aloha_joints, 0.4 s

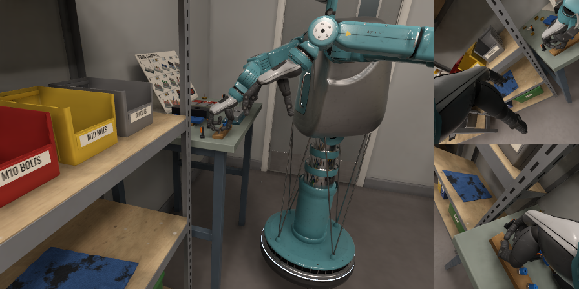R joints 75 -22 -90 63 31 -79 78, 466 209 872, 0 0 -100, 98 20 0, 0, tips 18 36 107, 19 54 108, 6 44 68. L joints 98 121 -84 137 83 -59 19, 319 449 1023, 0 0 -100, -100 0 0, 96, tips 15 12 123, 21 -106 124, 4 -106 125. Torso joints 294. Base. Camera 403 1172 1210, 7 -92 -37, -100 -8 3
[1.702, 2.105, -1.460, 2.388, 1.448, -1.026, 0.339, 1.00, 0.015, 0.012, 0.123, 0.021, -0.106, 0.124, 0.004, -0.106, 0.125, 1.310, -0.384, -1.573, 1.097, 0.544, -1.375, 1.361, 0.00, 0.018, 0.036, 0.107, 0.019, 0.054, 0.108, 0.006, 0.044, 0.068, 0.294, 0.000, 0.000, 0.000]

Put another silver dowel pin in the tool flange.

[1.702, 2.105, -1.460, 2.388, 1.448, -1.026, 0.339, 1.00, 0.015, 0.012, 0.123, 0.021, -0.106, 0.124, 0.004, -0.106, 0.125, 1.316, -0.383, -1.567, 1.104, 0.547, -1.383, 1.359, 0.00, 0.018, 0.038, 0.106, 0.019, 0.052, 0.107, 0.006, 0.044, 0.069, 0.294, 0.000, 0.000, 0.000]
